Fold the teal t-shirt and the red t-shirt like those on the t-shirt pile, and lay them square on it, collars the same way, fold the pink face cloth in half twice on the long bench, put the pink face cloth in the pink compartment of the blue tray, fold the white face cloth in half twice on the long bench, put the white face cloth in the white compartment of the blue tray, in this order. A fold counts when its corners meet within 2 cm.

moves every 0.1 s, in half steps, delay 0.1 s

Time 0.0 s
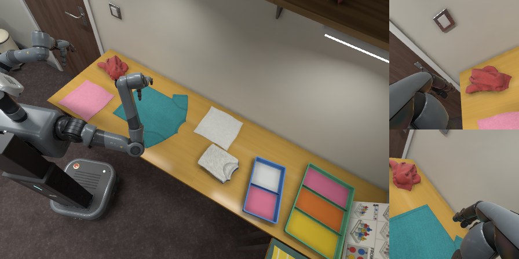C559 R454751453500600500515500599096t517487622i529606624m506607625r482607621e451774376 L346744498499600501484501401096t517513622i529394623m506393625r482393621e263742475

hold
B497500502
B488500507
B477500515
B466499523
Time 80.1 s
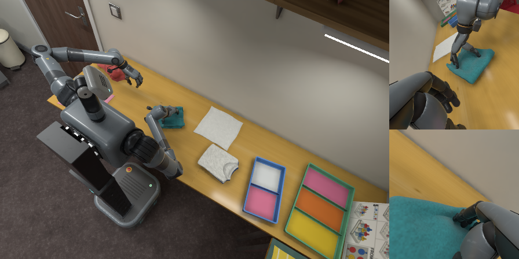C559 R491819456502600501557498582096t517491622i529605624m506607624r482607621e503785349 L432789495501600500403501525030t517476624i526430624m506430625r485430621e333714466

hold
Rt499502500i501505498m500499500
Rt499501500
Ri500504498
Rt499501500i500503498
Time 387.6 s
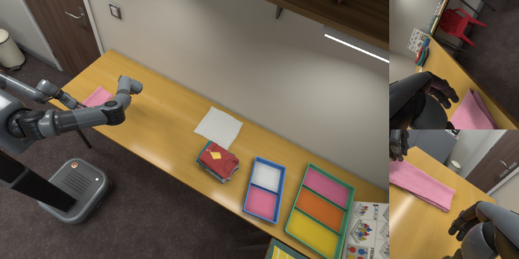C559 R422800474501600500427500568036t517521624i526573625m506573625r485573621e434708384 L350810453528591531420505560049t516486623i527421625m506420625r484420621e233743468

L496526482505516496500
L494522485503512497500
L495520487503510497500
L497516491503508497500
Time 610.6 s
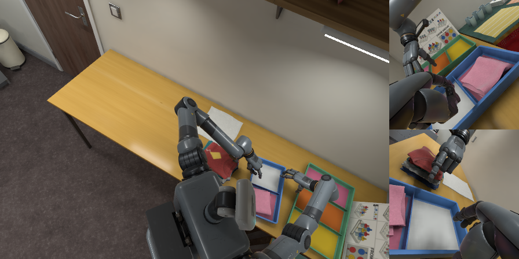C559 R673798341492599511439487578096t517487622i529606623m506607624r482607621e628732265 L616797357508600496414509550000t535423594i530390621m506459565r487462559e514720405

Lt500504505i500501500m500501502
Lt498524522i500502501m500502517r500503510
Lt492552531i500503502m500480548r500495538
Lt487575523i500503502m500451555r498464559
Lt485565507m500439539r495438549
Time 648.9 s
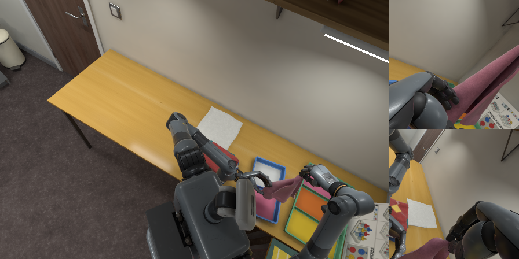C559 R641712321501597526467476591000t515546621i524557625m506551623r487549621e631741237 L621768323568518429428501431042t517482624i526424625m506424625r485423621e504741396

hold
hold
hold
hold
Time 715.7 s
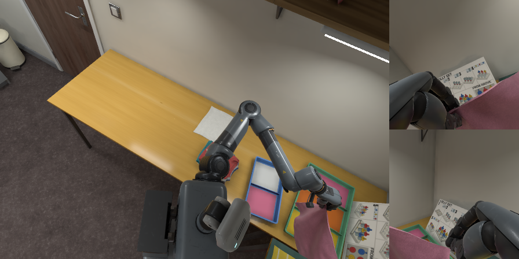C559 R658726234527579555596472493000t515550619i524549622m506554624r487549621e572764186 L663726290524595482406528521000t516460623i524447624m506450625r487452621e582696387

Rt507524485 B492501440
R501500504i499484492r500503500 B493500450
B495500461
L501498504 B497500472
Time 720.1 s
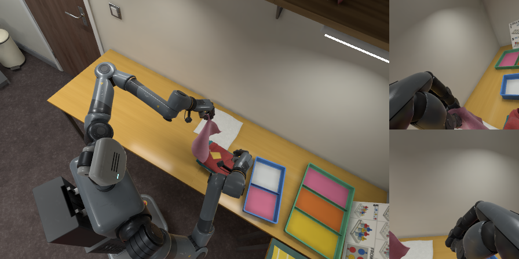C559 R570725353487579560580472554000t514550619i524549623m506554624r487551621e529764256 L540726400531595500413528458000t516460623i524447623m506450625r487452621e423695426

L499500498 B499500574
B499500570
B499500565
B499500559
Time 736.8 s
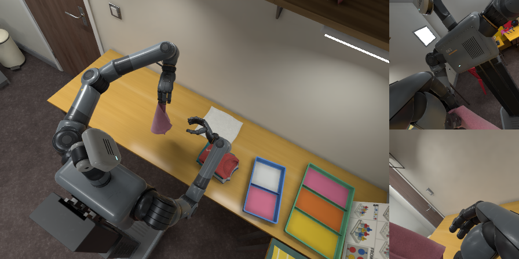C559 R522759404402518512512500599047t517515623i526579625m506578625r485579621e521774300 L485713408499597476506524597000t515459622i524448623m506450625r487452621e413693414

hold
hold
hold
hold
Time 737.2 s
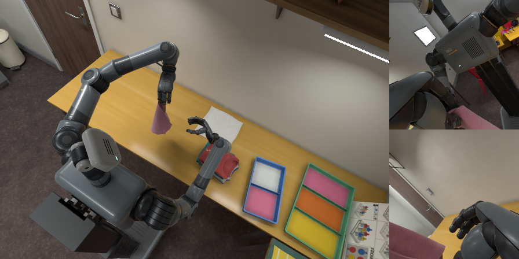C559 R522759404402518512512500599047t517515623i526579625m506578625r485579621e521774300 L485713408499597476506524597000t515459622i524448623m506450625r487452621e413693414

hold
hold
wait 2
R496498499500498500500
R490496502501496497500
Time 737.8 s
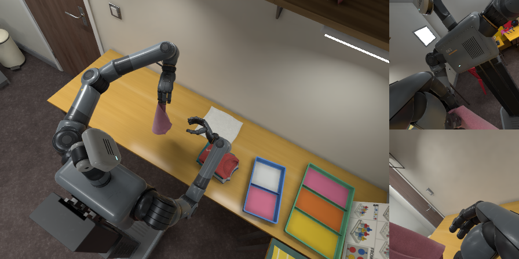C559 R522759404402518512512500599047t517515623i526579625m506578625r485579621e521774300 L485713408499597476506524597000t515459622i524448623m506450625r487452621e413693414

R480492503500494494500t500501500i500499500
R472488504498494490500
R465484502498492490500
R462484501500490489500r500499500
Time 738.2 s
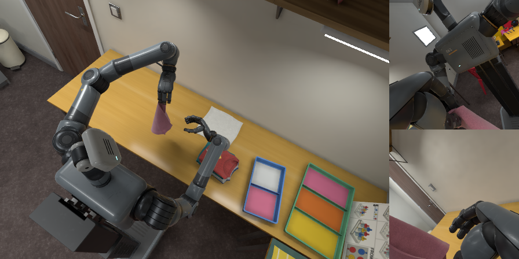C559 R517758405403523507508500600046t517515623i526578625m506578625r485579621e521773301 L485713408499597476506524597000t515459622i524448623m506450625r487452621e413693414

R461482504500490487500
R462482506500490487500
R463482503500490487500
R463484499500490489500
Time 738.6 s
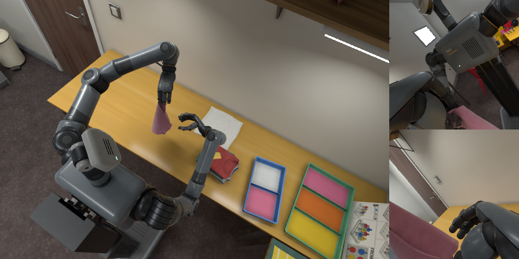C559 R509754405405532500500500600046t517515623i526578625m506578625r485578621e522772303 L485713408499597476506524597000t515459622i524448623m506450625r487452621e413693414

R466490495501492491500t500504500i500498500m500498500
R473496495500494494500t500501500i500499500m500499500e493502505
R478498491500496494500e492504501
R483500489501496496500r500499500
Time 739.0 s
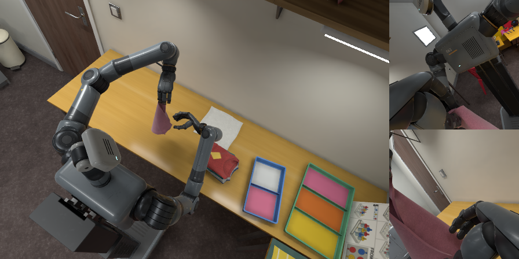C559 R503753404408538495494500600043t517517623i526577625m506577625r485578621e522772304 L485713408499597476506524597000t515459622i524448623m506450625r487452621e413693414

R484502487501496497500
R484504485501496497500
R483506483
R482506481499498498500t500501500
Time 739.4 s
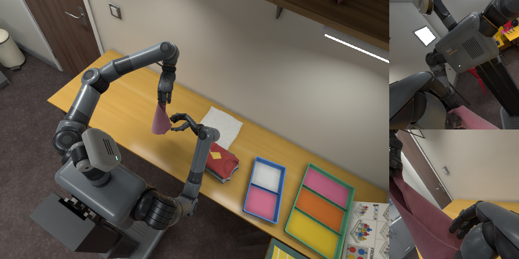C559 R499753401409540493492499600044t517517623i526577625m506577625r485577621e521773303 L485713408499597476506524597000t515459622i524448623m506450625r487452621e413693414

R483504483499498498500i500499500m500499500
R486504484499498498500
R487506483499498498500
R490506484501498497500
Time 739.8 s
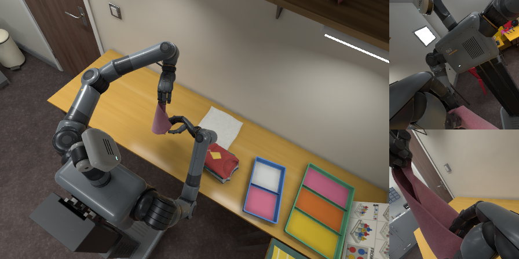C559 R496755397409541492491500600042t517517623i526576625m506576625r485577621e520774300 L485713408499597476506524597000t515459622i524448623m506450625r487452621e413693414

R491504486501498497500
R492504490
R493502494500498500500
R497500497
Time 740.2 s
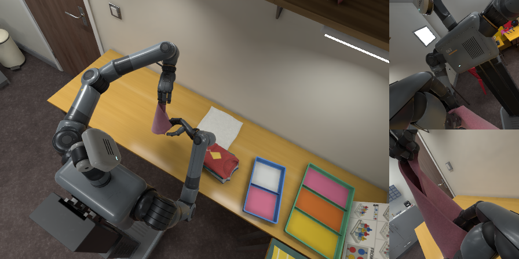C559 R494756395410543491490500599042t517517623i526576625m506576625r485577621e519775297 L485713408499597476506524597000t515459622i524448623m506450625r487452621e413693414

hold
R499500498
hold
hold
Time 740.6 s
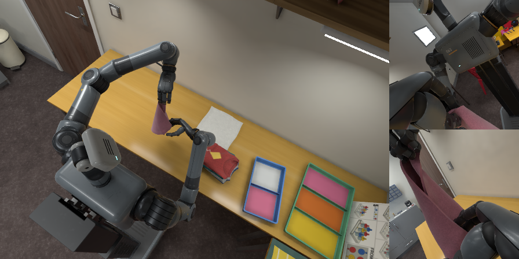C559 R494756394410543490489500599042t517517623i526576625m506576625r485577621e519776297 L485713408499597476506524597000t515459622i524448623m506450625r487452621e413693414

hold
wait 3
R501500502t500501500i500499500m500499500r500498500
Rt500505500i500497500m500498500r500495500
R499498504t500501500i500498500m500498500r500497500
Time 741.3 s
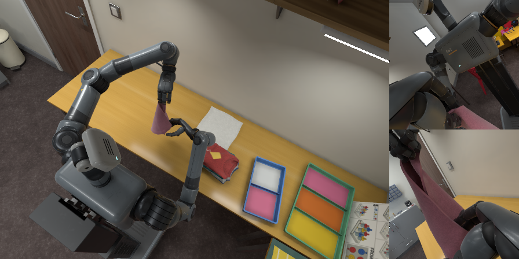C559 R494756394410543490489500599042t517517623i526576625m506576625r485577621e519775297 L485713408499597476506524597000t515459622i524448623m506450625r487452621e413693414

R498498507t500504500i500495500m500495500r501494500
R499500509t500504500i500495500m500495500r501494500
R502500510t500506500i499493500m500493500r501494500
R502500510t500509500m500495500r501494499
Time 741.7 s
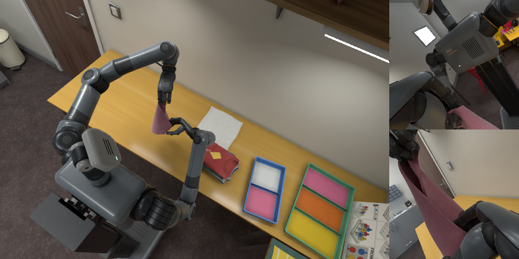C559 R494756396410543490489500599033t517522623i526571625m506571625r485570621e519775298 L485713408499597476506524597000t515459622i524448623m506450625r487452621e413693414

R501498508t500511500i499493500m500493500r501494500
R501498508t500509500r501494500
R501500508t500503500i499495500m500495500r500495500
R500500506t500503500i499494500m500495500r501494500
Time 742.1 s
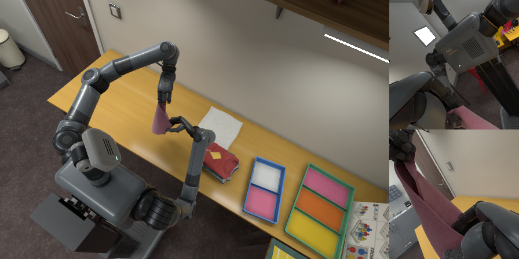C559 R494755398410542490489500599014t517533624i525563625m506563625r486562621e520774300 L485713408499597476506524597000t515459622i524448623m506450625r487452621e413693414

Rt500504500i499494500m500495500r501494500
Ri499494500m500495500r501494500
R500500500t500504500i499494500m500494500r501494500
Rt500504500i499494500m500494500r501494500
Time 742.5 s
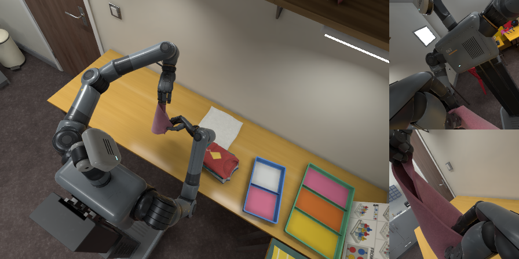C559 R494755399410543490489500599004t517536624i524556625m506557625r487555621e520774300 L485713408499597476506524597000t515459622i524448623m506450625r487452621e413693414

Rt500505500i499493499m500494500r501494499
Rt500506499i499493498m500494499
Rt501507498m500497499
Rt503523491i499485494m500493496
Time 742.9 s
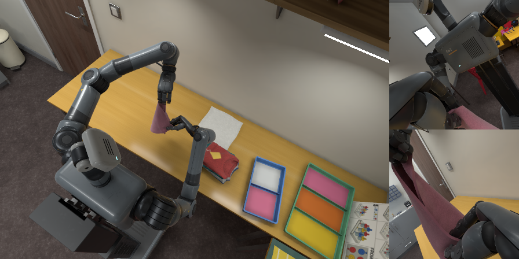C559 R494755399410543490489500599000t516536625i524553626m506552626r487548621e520774301 L485713408499597476506524597000t515459622i524448623m506450625r487452621e413693414

Rt505536483i498478490m500489494
Rt507541478i498474487m500487493
hold
hold
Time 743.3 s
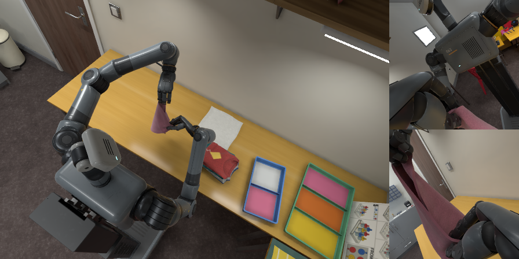C559 R494755399410543490489500599000t515539624i524551625m506551625r487548621e520774301 L485713408499597476506524597000t515459622i524448623m506450625r487452621e413693414

hold
hold
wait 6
R502500499 L498500501500498500500
R504500499499502498500 L498500501500496500500
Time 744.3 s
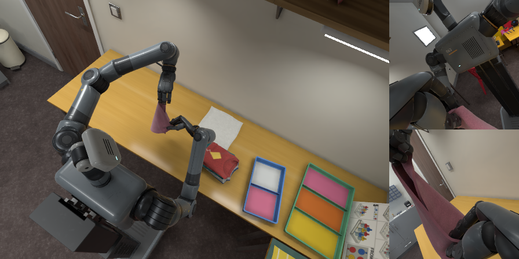C559 R494755399410543490489500599000t515539624i524551625m506551625r487548621e520774301 L485713408499597476506524597000t515459622i524448623m506450625r487452621e413693414

R504500501 L497502503500490500500
R505500502501504497500 L498502507500486500500
R508498504 L497502510499482498500
R510498505501506497500 L497500510499478498500
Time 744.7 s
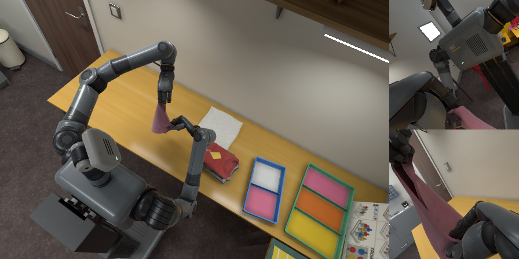C559 R495756399411544492491500600000t515539624i524551625m506551625r487548621e520774300 L485714409501597476498524597000t515459622i524448623m506450625r487452621e411693414

R513498506503506497500 L496502512500474500500
R512498504503506497500 L496504512500470500500
R515498505502508495500 L496504512500468500500
R515498507502508495500 L494504513500468500500e455494499
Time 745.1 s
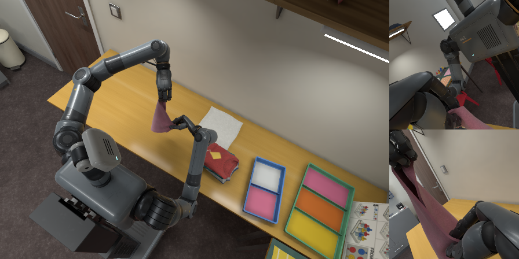C559 R498755401411546497495498600000t515539624i524551625m506552625r487548621e521774300 L485715412506597476479525595000t515459622i524448623m506450625r487452621e404694415

R515498507502508495500 L495504515500466500500
R515496507502508495500 L494502513500466500500
R515496507502508495500 L494504513499466498500
R517496505502508493500 L494506513499466498500
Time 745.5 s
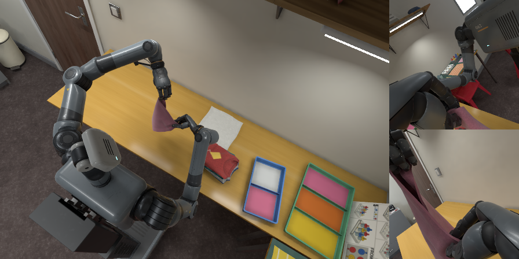C559 R502755402413550503501496600000t515539624i524551625m506552625r487548621e521774300 L484715415512597479456524586000t515459622i524448623m506450625r487452621e395694415

R517496505502508493500 L496506512500466500500
R517498505502506493500 L498504511500468500500
R517498505502506493500 L498506511500470500500e462490490
R517496505504506492500 L498508513500470500500
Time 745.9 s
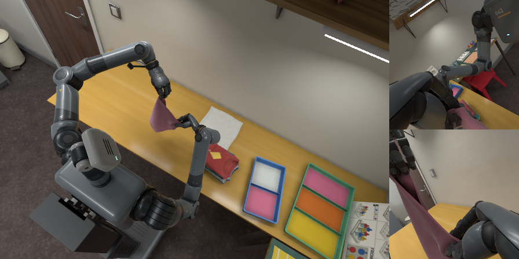C559 R505754404416554508506495600000t515539624i524551625m506552625r487548621e523773299 L484717418517597482436525573000t515459622i524448623m506450625r487452621e385694413

R514494503503506490500 L498508513500468500500
R514494503502508489500 L496508512498468501500
R517492505503508486500 L496510512497468499500
R520490503503506484500 L498512513497468499500
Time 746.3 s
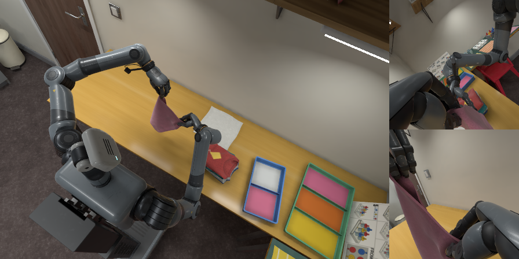C559 R509753405421560513511492599000t515539624i524551625m506552625r487548621e524773299 L484719421520597485421525556000t515459622i524448623m506450625r487452621e378692411

R520488503503506484500 L499514515498468501500
R522488503503508484500 L498516513498468501500
R523490504502508482500 L498516513498468501500
R521488505502508482500 L498516513497468499500e473488484
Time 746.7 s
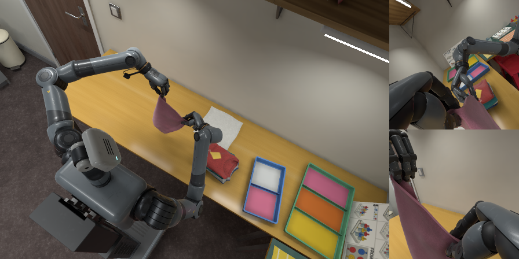C559 R514751406430569518515489598000t515539624i524551625m506552625r487548621e527771299 L484722424523597489410525535000t515459622i524448623m506449625r487452621e371691408

R518488504502508482500 L499516515497468499500e477484485
R518490502500510483500 L500516517497468499500
R517490505500510483500 L502518516498468501500
R515490507502508482500 L501518515498468501500t507467482
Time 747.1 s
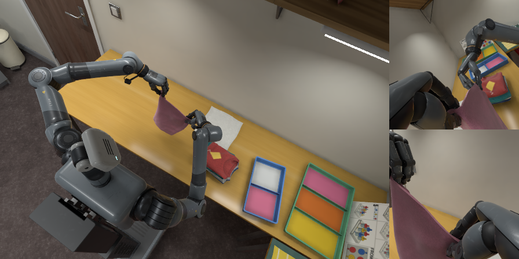C559 R519749407441577523520486597000t515539624i524551625m506552625r487548621e530769300 L484726428525596492404526513000t515459622i524448623m506449625r487452621e366689405

R514490508502508482500 L501516515497468499500
R511492507500508483500 L500516513497468499500
R511494507500508483500 L500514513497468499500
R512494509499510481500t507538479 L502514512499468498500
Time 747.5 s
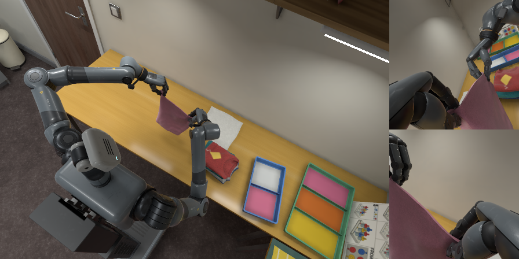C559 R522748409453584527523482596000t515539624i524551625m506552625r487548621e533767301 L484729431527596496404526489000t515459622i524448623m506449625r487452621e363688403

R510492511499512481500 L503518514499468498500
R510492511499512481500 L501520515497466499500
R509492512499512479500 L501522515497464499500
R507492512497512480500 L501522515497464499500
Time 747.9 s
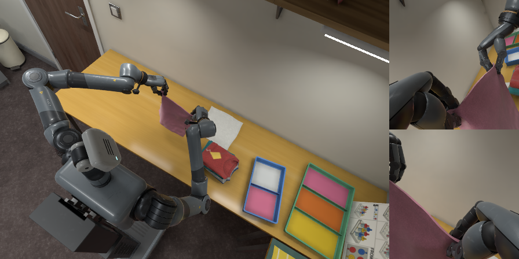C559 R525746411467590530529479594000t515540624i524551625m506552625r487548621e535765303 L484733434528596502410526466000t515459622i524448623m506449625r487452621e362688402

R509492512497512480500 L503522514499466496500
R508494510499512479500 L501522515499466496500
R508496510497512480500 L502522512499466496500
R506494511498510482500 L504522511499468498500e515516512
